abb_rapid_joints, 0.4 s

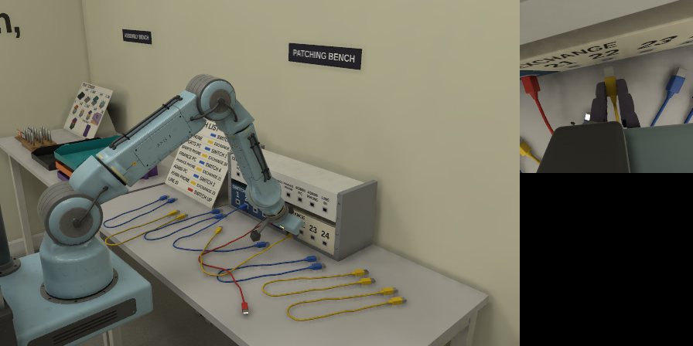R joints 9 53 3 104 -7 -13 7, 673 -62 798, 56 -1 -83, -1 -100 0, 14. Torso joints 512. Base. Camera -250 -969 1446, 62 71 -33, 75 -66 0
MoveAbsJ [8.8,52.6,2.7,104.3,-7.3,-12.6,6.9], vmax, fine, tool0;
g_MoveTo 13.9;
Set_torso [512.5];
Set_base [0.0,0.0,0.0];

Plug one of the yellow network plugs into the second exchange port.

MoveAbsJ [8.6,53.0,2.6,103.8,-7.0,-13.4,7.1], vmax, fine, tool0;
g_MoveTo 8.0;
Set_base [0.1,0.0,0.0];
